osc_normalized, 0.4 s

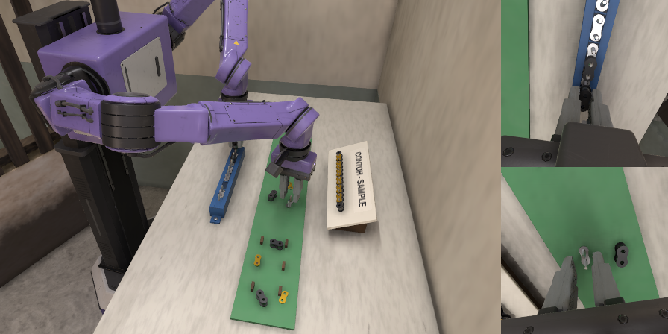R 566 -148 42, 0 0 -100, -99 14 0, 22. L 383 -12 71, 0 0 -100, -99 -10 0, 14. Base. Camera 656 -802 643, -22 75 -62, 96 28 0

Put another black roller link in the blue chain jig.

[0.001, -0.001, -0.058, 0.013, 0.005, -0.013, 0.53, -0.003, 0.009, -0.044, 0.000, 0.000, 0.000, 0.80, 0.000, 0.000, 0.000]
